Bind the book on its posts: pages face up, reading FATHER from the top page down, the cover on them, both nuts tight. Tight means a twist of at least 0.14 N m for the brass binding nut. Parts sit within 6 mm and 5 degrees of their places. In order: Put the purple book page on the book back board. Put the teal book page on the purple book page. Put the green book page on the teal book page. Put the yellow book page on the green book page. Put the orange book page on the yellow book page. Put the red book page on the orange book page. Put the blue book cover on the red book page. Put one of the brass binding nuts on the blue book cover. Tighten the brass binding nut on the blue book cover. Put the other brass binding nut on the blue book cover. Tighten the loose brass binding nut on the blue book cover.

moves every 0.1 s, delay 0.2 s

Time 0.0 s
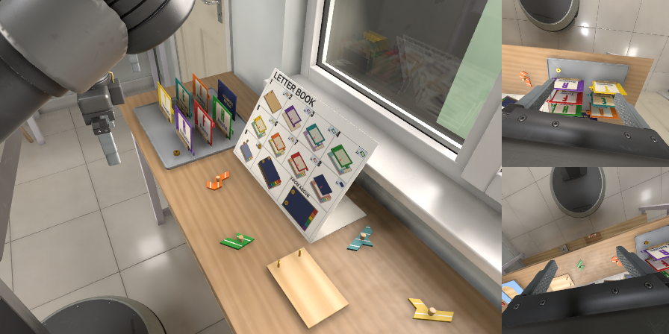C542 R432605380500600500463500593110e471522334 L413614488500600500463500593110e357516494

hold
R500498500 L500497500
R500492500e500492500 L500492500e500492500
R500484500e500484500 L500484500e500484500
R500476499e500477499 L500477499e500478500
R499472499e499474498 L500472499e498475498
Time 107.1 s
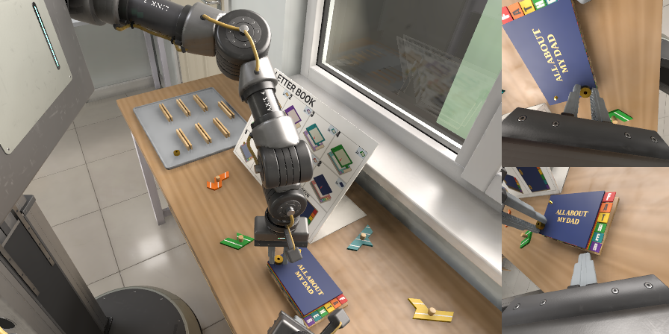C542 R523681329506572569583535457000e474594254 L515676362500600500400500508020e495567406

L499500500500519500500e500499500
L499499500500521500500
L500499500500533500500e500496500
L500500500500543500500
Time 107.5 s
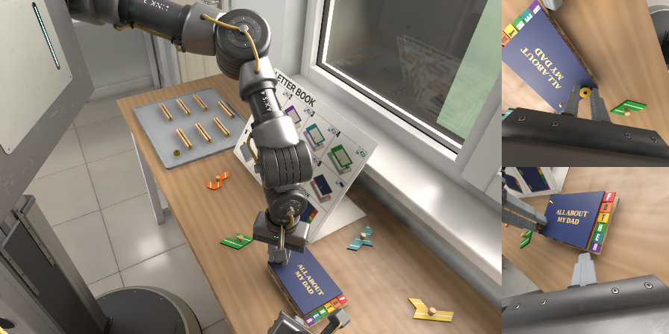C542 R523681329506572569583535457000e474594254 L515676362500600500406500535020e495567406

L500500500500532500500
L500499500500514500500
hold
hold
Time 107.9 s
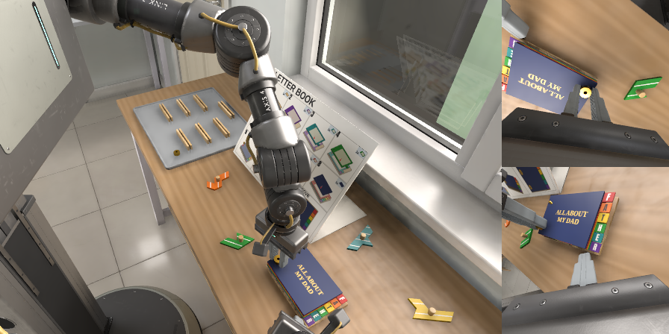C542 R523681329506572569583535457000e474594254 L515676362500600500434500575020e495565404

hold
hold
L499500500500478500514
L500500500500456500509
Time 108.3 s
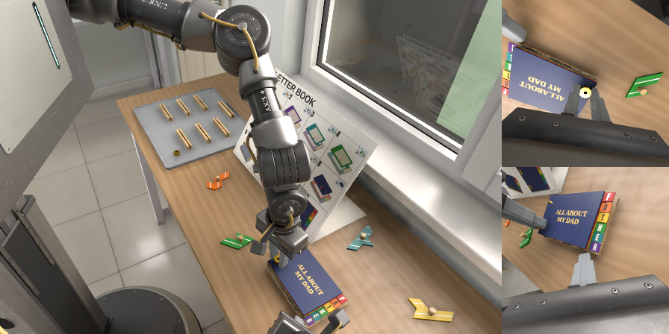C542 R523681329506572569583535457000e474594254 L515675362500600500434500575020e495565404

L500500500500445500500
L500499500500444500500
L499500501500444500500
L500500500500443500500
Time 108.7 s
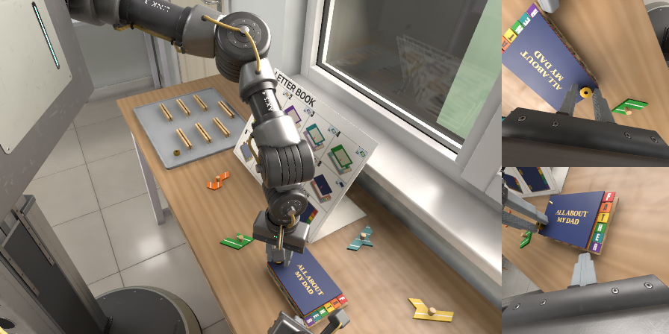C542 R523681329506572569583535457000e474594254 L515675362500600500404500527029e495569406

L500500500501443500500
L500500500501443501500
L499500500500444500500
L500500500500444500500
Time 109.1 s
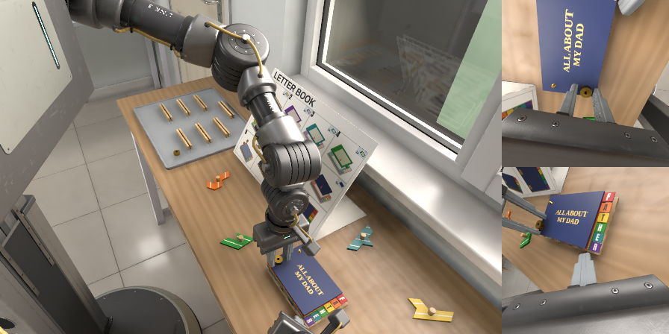C542 R523681329506572569583535457000e474594254 L515675362500600500414500450029e494575409

L499500500500444500500
L500500500500443500500
L500501500500443500500
L500500500500443500500
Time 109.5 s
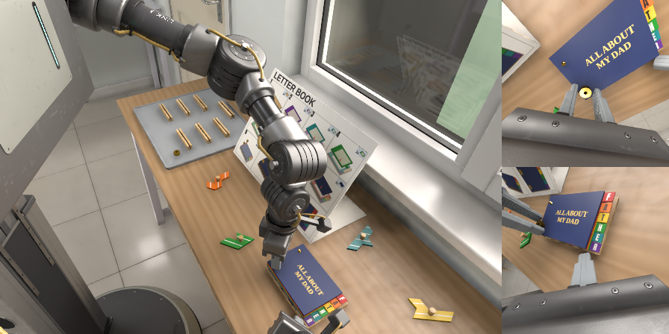C542 R523681329506572569583535457000e474594254 L515675362499600500475500403029e492580411

L500500500500444500500
L500500500500444500500e498505500
L499500500500443501500
L500500500500443500500e500500500
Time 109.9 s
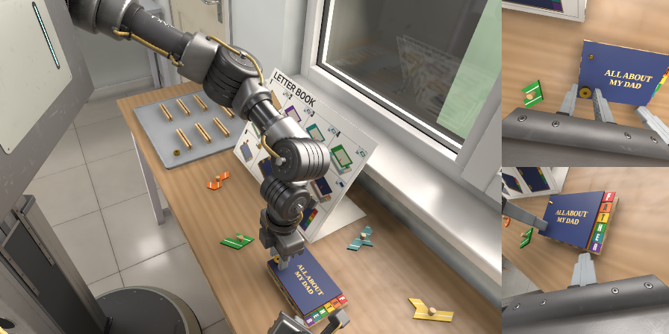C542 R523681329506572569583535457000e474594254 L515675362499600500552500414029e489586412

L499500500500443500500e502498500
L501499500500443500500
L500500500500444501500e500501500
L499500500500444501500e500500500
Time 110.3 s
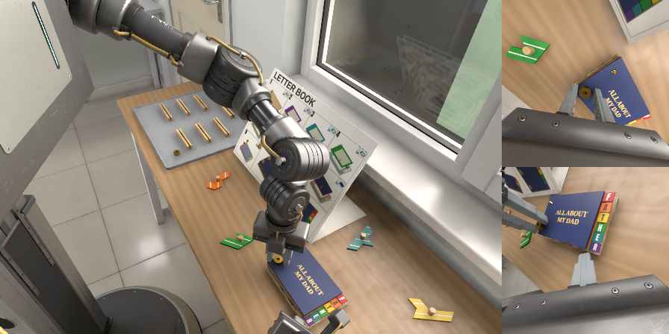C542 R523681329506572569583535457000e474594255 L515675362500600499597500477029e489586412

L500499500500444500500e500500500
L500500500500443500500e499501501
L500500500500443500500e499502500
L500500500500443500500e500501500
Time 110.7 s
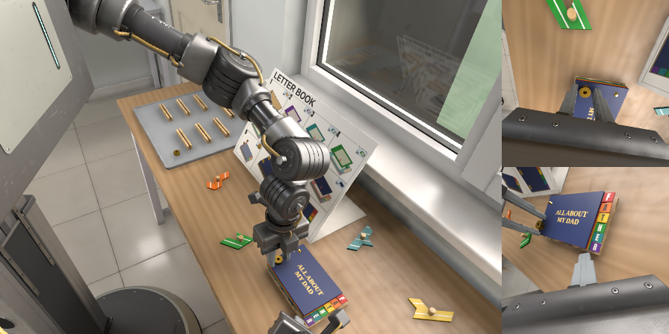C542 R523681329506572569583535457000e474594254 L515675362500600499585501553029e489587413

L500500500500443501500
L500500500500447500500
L499500501500466500500
L500500501500486500500
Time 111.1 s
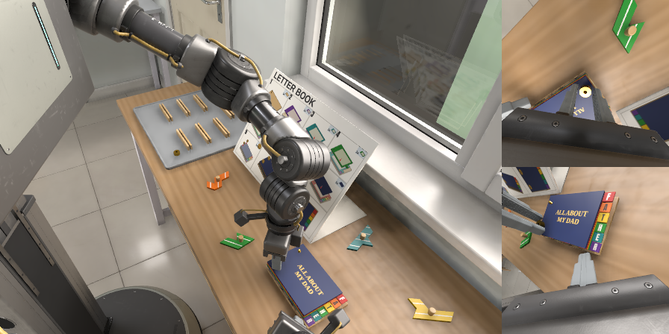C542 R523681329506572569583535457000e474594254 L515675362500600499521501598029e489588413

hold
L500500500
hold
L499500500500512500480
L499500500500533500500e507487500
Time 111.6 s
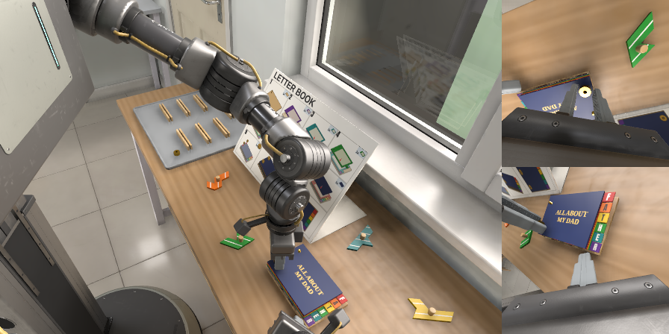C542 R523681329506572569583535457000e474594254 L515675362500600499500501600029e488590413

L500500500500549499500
L500499500500555499500e509482498
L500500500500556500500
L500500500500556500500
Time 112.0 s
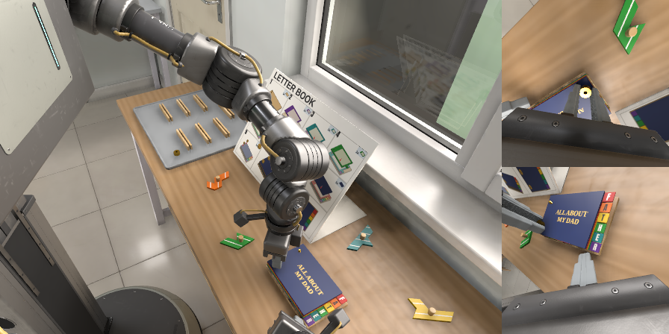C542 R523681329506572569583535457000e474594254 L515676362500600499538500593020e490586413

L500500500500557499500
L500500500500557499500
L500500500501556499500
L500500500501556499500
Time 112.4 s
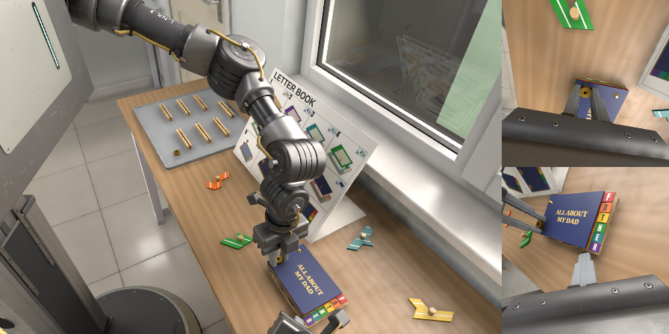C542 R523681329506572569583535457000e474594254 L515676362500600499592501538019e492580412

L500500500500556499500
L500500500500557499500
L500500500500557499500
L500500500500556499500
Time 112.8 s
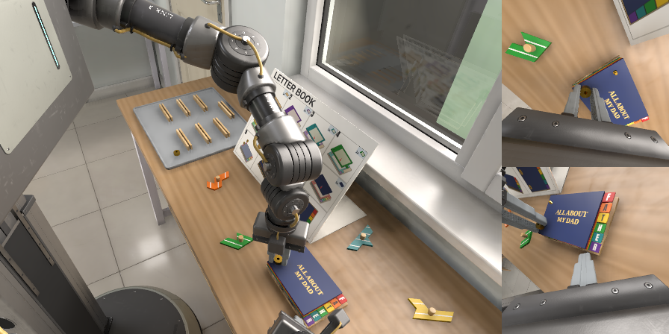C542 R523681329506572569583535457000e474594254 L515676362500600499593500462019e493575410

L500500500500556499500
L500500500500556499500
L500500500500556499500e501490497
L500500500500556499500e500497501
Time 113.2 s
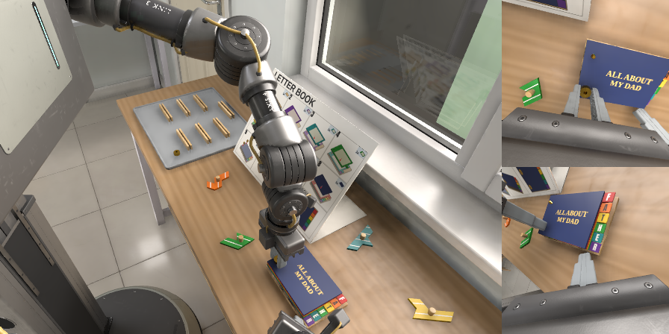C542 R523681329506572569583535457000e474594254 L515676362500600499538500408019e495570407

L500500500500556499500e500500501
L500500500500556500500e500498499
L500500500500556500500e500498499
L500500500500556500500e500499500
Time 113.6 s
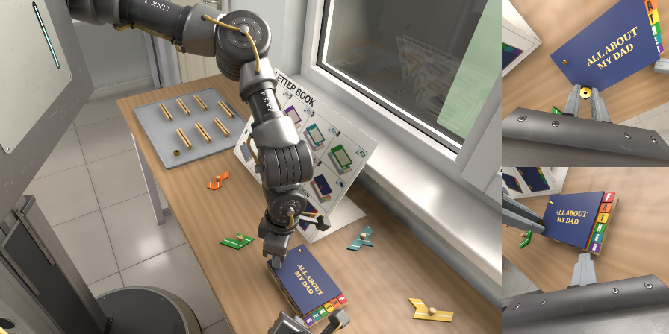C542 R523681329506572569583535457000e474594255 L515676362500600500461500408019e495568406

L500500500500549499500e500500501
L500500500500535499500e500502502
L500500500500524500500
L500500500500519500500
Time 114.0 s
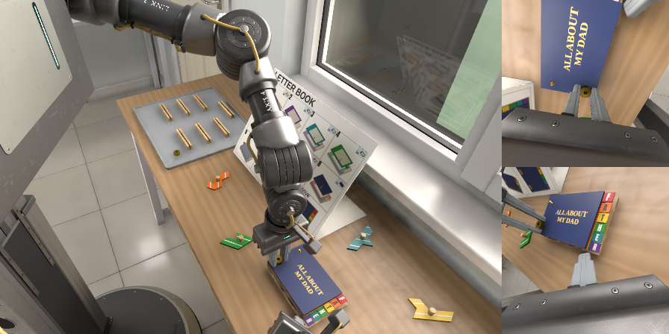C542 R523681329506572569583535457000e474594254 L515676362500600500409500459019e495567406

L500500500500519500500e500499500
L500500500500518500500
L500500500500526500500e499500502
L500500500500540499500e500501501
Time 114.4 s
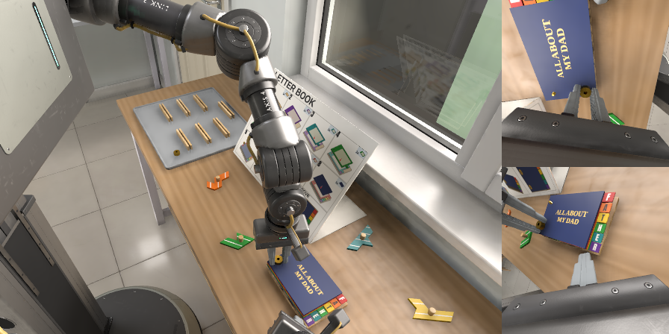C542 R523681329506572569583535457000e474594254 L515676362500600500401500489019e495567406

L500500500500551499500e500501502
L500500499500556499500
L500500500500544500500
L500500500500524500500
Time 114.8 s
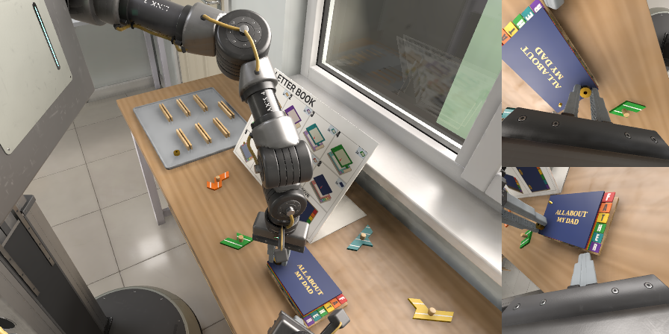C542 R523681329506572569583535457000e474594254 L515676362500600500408500539019e495567406

hold
hold
hold
L500500500500478500515
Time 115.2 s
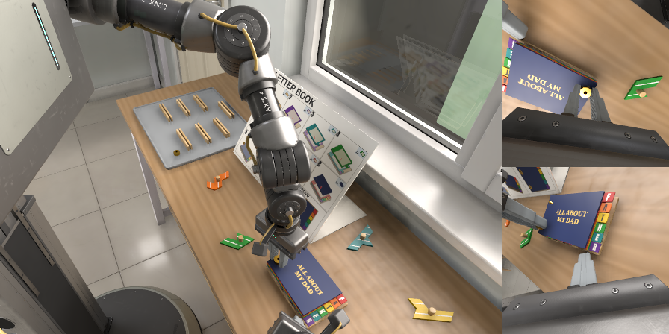C542 R523681329506572569583535457000e474594254 L515676362500600500431500572019e495565404

L500500500500456500510
L500500500500445500500
L500500500500444500500
L500500501500443500500
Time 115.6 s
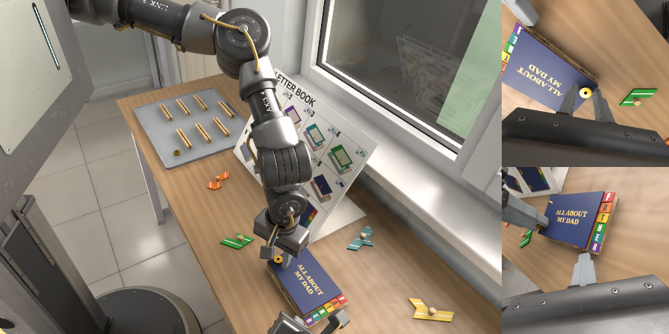C542 R523681329506572569583535457000e474594254 L515676362500600500413500550034e495567406

L500500500500444500500
L500500500500443500500
L500500500500444500500
L500500500500444500500
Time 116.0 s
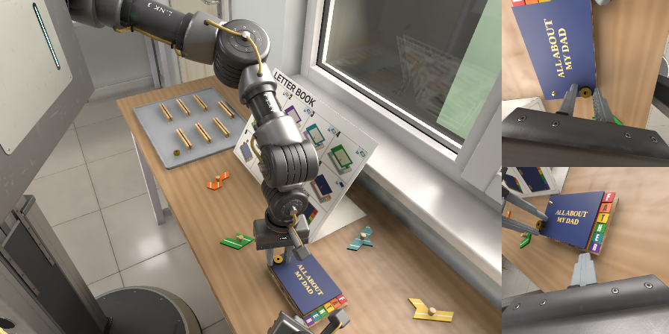C542 R523681329506572569583535457000e474594254 L515676362500600500404500474029e494573409

L500500500500444500500
L499500500500444500500
L500500500500444500500
L500500500500444501500
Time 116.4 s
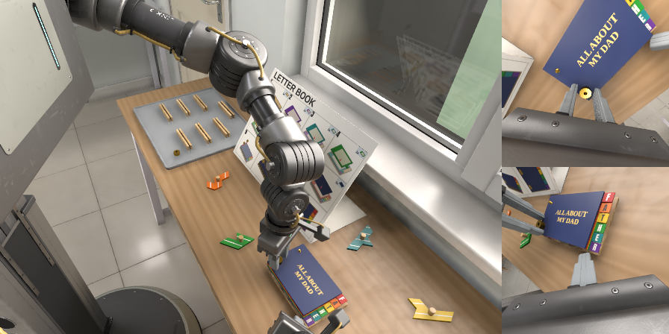C542 R523681329506572569583535457000e474594254 L515676362500600500451500413029e492579411

L500500500500444501500
L500500500501444500500
L499500500501444500500e496506499
L499500500500444500500
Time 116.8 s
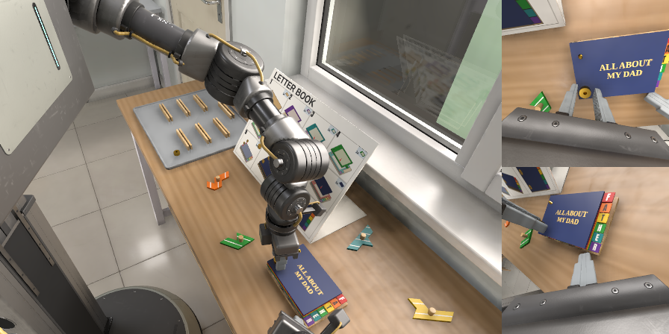C542 R523681329506572569583535457000e474594254 L515676362499600500527500404029e490585412

L500500500500444500500e500501500
L500500500500443501500e501498500
L500499500500444500500e501498500
L500500500500443500500e500500501
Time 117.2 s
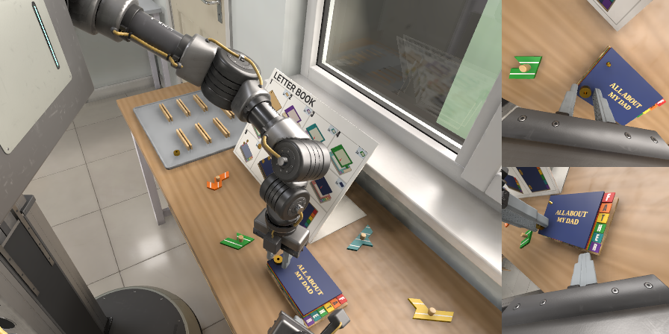C542 R523681329506572569583535457000e474594254 L515676362499600500587501451029e489587412

L500500500500444500500e500501500
L500499500500444500500e500501500
L500500500500444501500e500500501
L500500500500443501500
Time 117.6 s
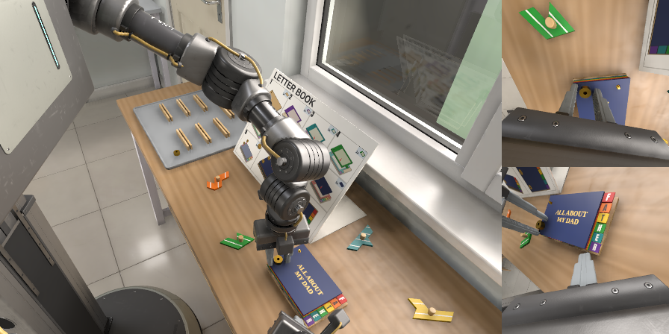C542 R523681329506572569583535457000e474594254 L515676362499600500596501527029e489587412

L500500500500444500500e499501501
L499500500500444500500
L500500500500448500500
L499500500500465500500
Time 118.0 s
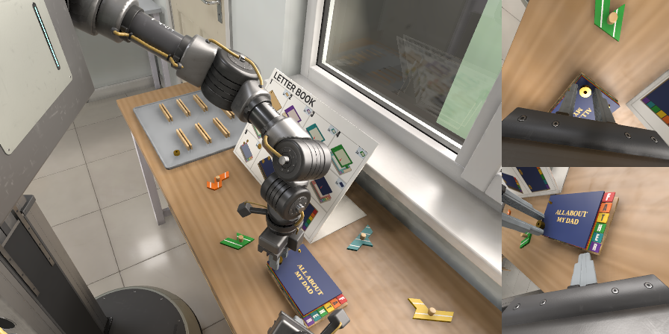C542 R523681329506572569583535457000e474594254 L515676362499600499548501588029e489588412

L500500500
hold
hold
hold
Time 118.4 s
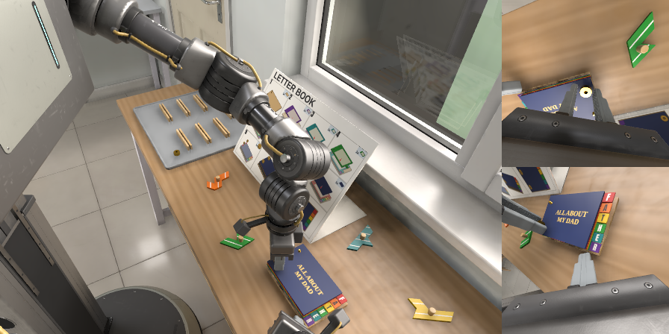C542 R523681329506572569583535457000e474594255 L515676362500600499500501600029e487590413

L499500500500523500480
L500500500500546500500
L500499500500559500500
L501499500500559500500e508485498
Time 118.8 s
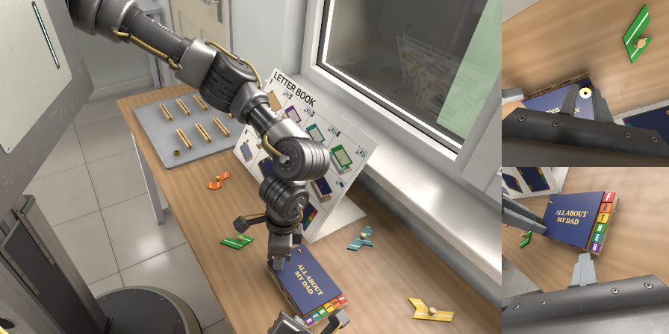C542 R523681329506572569583535457000e474594255 L515676362500600499520501598021e487589413

L500499500500560499500
L500499500500560499500
L500499500500559499500
L500499500500559499500
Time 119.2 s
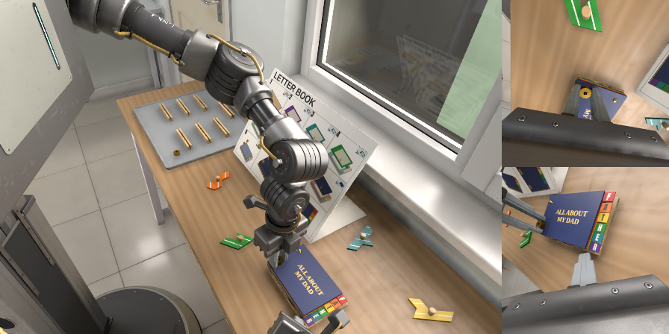C542 R523681329506572569583535457000e474594254 L515676362500600499586501551020e490584412

L500499500501559499500e506482493
L500499500501560499500
L500499500500559499500
L500499500500559499500
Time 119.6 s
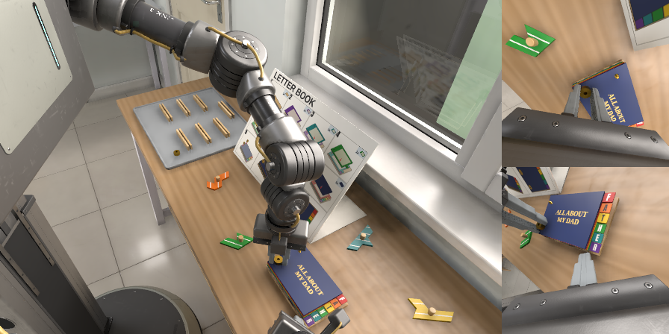C542 R523681329506572569583535457000e474594254 L515676362500600500596500471019e492579411

L500499500500559499500
L500499500500559499500
L500500500500560499500
L500499500500557499500
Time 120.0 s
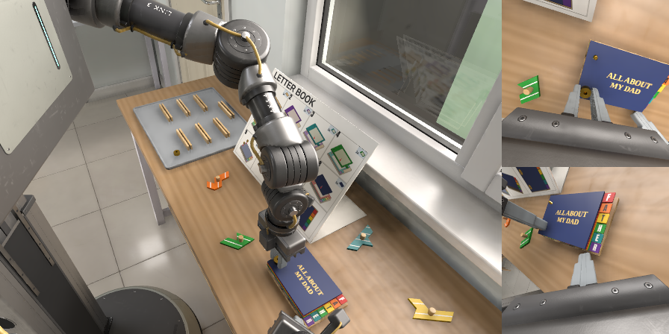C542 R523681329506572569583535457000e474594254 L515676362500600500544500410019e494573408

L500499500500544499500
L500499500500530500500e500496501
L500499500500522500500
L500500500500519500500e499502503
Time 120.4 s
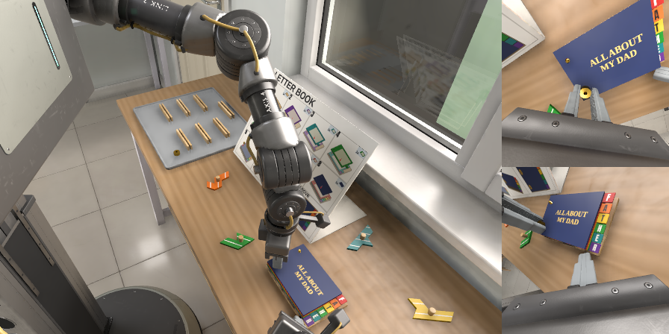C542 R523681329506572569583535457000e474594254 L515676362500600500475500403019e495567405

L500500500500519500500
L500500500500522500500e499501504
L500499500500535500500e500499502
L500499500500549499500e501500501
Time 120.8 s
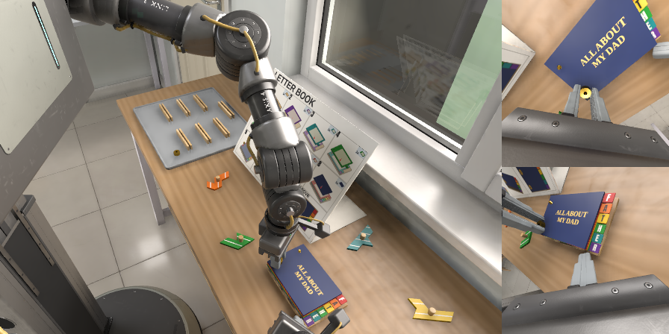C542 R523681329506572569583535457000e474594254 L515676362500600499449500414019e495568406

L500500500500557499500e500498501
L500500500500557499500e500500502
L500499500500547500500
L500500500500535500500e499502503
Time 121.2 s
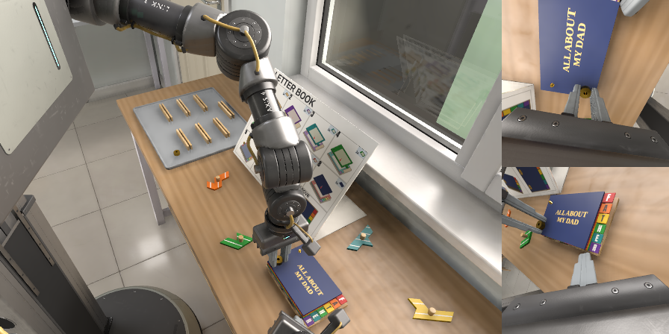C542 R523681329506572569583535457000e474594254 L515676362500600499406500465019e495568406

L500499500500528500500
L500499500500526499500e500501502
L500499500500527499500
L499500500500526500500e500499500
